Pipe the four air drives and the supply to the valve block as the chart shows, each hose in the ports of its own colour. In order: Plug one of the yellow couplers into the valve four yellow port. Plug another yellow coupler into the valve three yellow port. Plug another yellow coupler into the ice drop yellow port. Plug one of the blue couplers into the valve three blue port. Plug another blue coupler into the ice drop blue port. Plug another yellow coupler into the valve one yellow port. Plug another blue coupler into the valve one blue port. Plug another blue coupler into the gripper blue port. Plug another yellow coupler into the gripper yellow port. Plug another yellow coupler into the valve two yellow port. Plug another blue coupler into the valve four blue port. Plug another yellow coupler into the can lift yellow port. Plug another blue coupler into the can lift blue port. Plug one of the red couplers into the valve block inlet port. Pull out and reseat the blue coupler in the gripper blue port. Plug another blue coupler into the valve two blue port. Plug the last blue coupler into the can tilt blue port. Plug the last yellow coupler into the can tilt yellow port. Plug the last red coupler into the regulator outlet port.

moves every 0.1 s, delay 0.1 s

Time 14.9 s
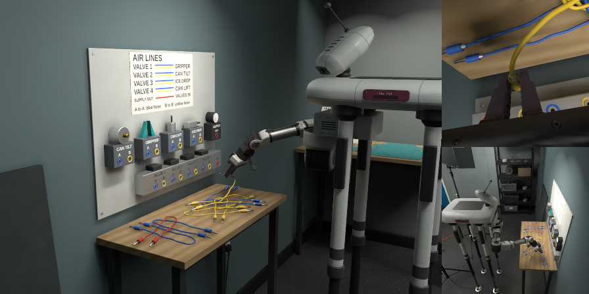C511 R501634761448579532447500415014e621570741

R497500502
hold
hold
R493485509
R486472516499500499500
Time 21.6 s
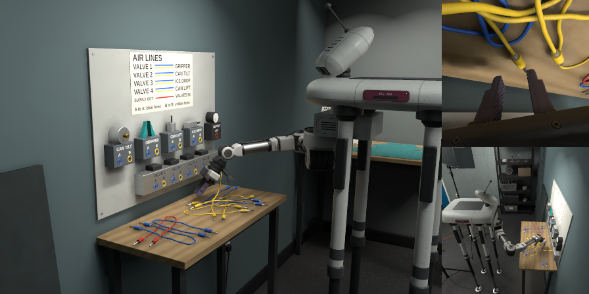C511 R467648725444581485527500404031e589590748

R499518498
R500513499
R501508499
R500503500
hold
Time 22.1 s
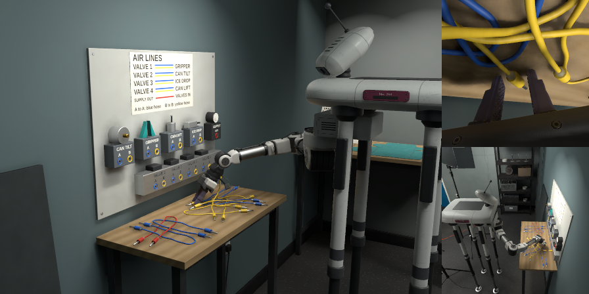C511 R465656723445582487524501403031e585593748

R500500500500500500469
R500500500
hold
hold
hold
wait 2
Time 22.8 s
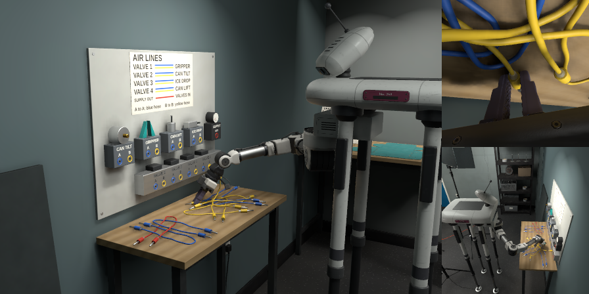C511 R465657723445582487524501403014e585593748

hold
R502492500
R505483501
R510466503500502500500
R515454505500505500500e518472500
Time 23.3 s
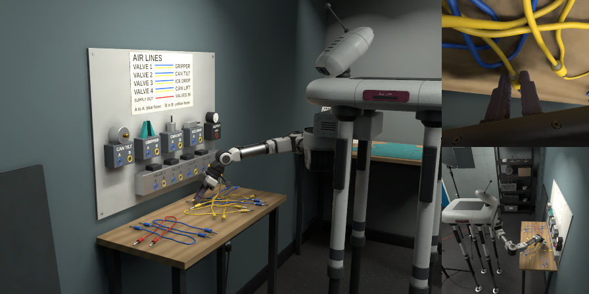C511 R467652724445582487524501403014e586591748

R524448506500512500500e526461498
R531451508500520501500e533459495
R535464509500527502500
R534476510500531502500
R530486511500533502500
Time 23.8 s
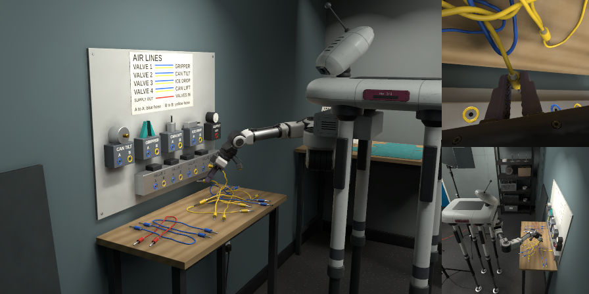C511 R480630727442581504493501400014e600575747

R523489513500532502500
R511493516500527502500e497489498
R498496519501521501500
R489500517501512501500
R486503513500505500500
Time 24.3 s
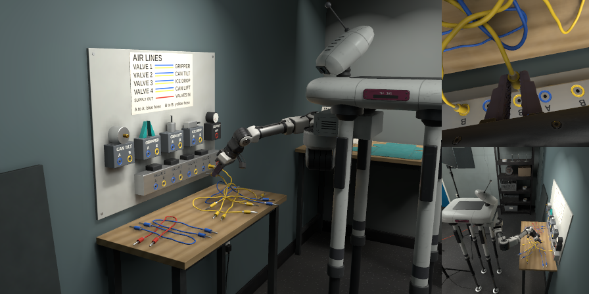C511 R487626735448579530450500413014e604568745

R490502508
hold
hold
hold
R493498505
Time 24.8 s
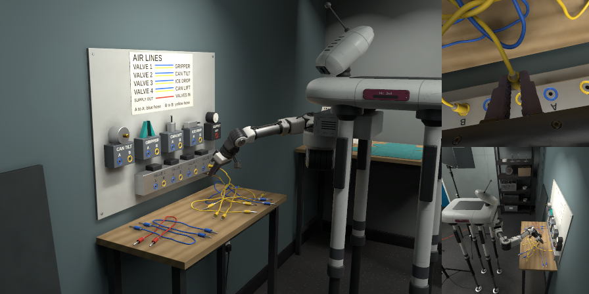C511 R483627737448580531448500414014e599569746

R487497511
R484497512e488499501
R487499509e489497500
R490499506e491498500
R492500505
